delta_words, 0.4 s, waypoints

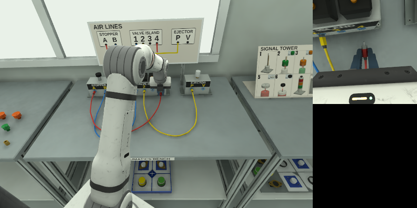R 6 583 795, 1 95 30, 100 0 -5, 13. Base. Camera 648, -2 64 77, 100 4 0

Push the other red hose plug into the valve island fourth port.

R down 7 away 12 ccw 3 close 13 B500500500
